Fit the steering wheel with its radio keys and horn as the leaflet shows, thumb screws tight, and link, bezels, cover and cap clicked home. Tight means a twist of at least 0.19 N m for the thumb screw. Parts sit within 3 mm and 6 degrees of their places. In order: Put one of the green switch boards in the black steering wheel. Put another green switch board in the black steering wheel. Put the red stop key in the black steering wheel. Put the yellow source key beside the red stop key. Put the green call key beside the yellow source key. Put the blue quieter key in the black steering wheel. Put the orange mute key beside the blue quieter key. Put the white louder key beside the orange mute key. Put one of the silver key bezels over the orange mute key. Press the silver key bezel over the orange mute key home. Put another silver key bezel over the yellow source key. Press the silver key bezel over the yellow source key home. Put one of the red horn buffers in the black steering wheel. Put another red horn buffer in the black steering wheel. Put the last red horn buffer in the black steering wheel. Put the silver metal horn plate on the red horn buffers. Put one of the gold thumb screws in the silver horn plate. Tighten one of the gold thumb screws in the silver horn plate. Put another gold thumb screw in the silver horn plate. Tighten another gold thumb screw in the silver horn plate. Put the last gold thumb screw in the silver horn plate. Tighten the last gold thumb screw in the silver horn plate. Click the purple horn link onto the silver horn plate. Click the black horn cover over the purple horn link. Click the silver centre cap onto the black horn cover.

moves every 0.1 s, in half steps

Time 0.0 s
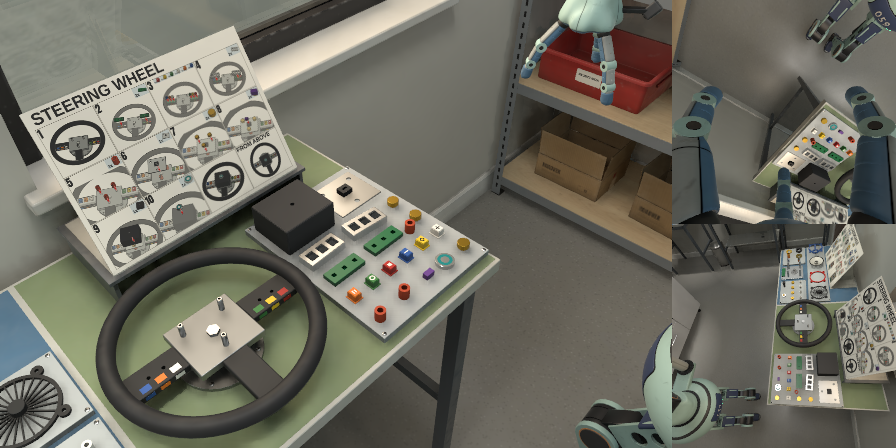C543 R595638483500600500434500425142t500418647i571541647m429541647e622553403

hold
B500501500
B502504500
B504509500
B505514500
B507518500
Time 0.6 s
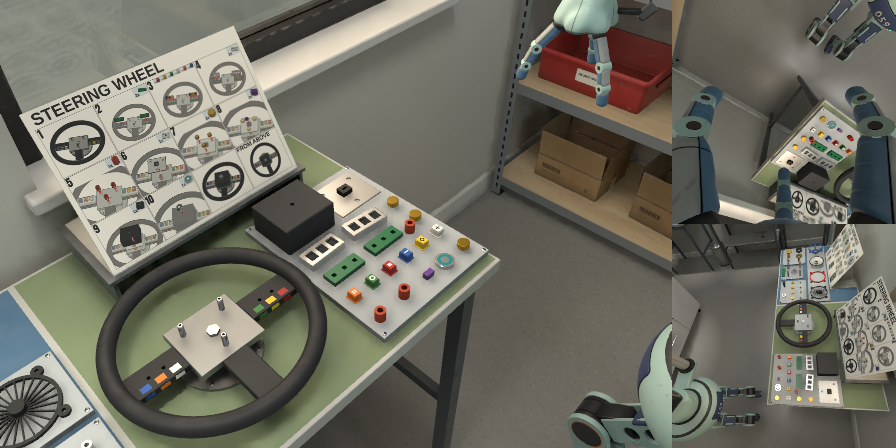C543 R592638481500600500434500425142t500418647i571541647m429541647e619553402

B508521500
B510525500
B511528500
B512531500
B513534500
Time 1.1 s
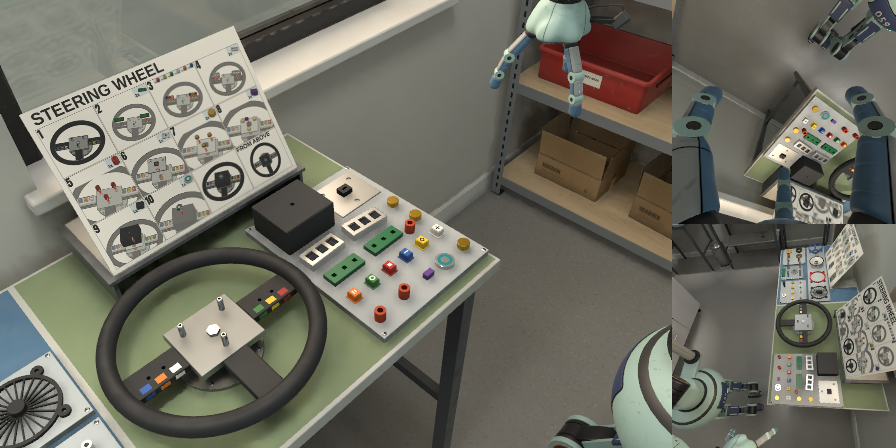C543 R578638474500600500434500425142t500418647i571541647m429541647e606553395

B514536500
B515536500
B515538500
B515538500
B515538500
